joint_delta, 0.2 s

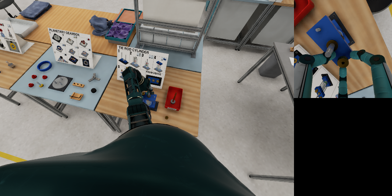R joints -25 35 55 -40 -93 -88, 549 140 957, 0 -1 -100, -38 93 -1, 39, tips 0 -28 152, 23 14 152, -24 14 152. Torso joints 842. Base. Camera 95 14 1720, 48 11 -87, 21 -98 0

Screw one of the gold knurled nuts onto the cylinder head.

R500501500500503495503t500499500i502501500m499500500 B500500500
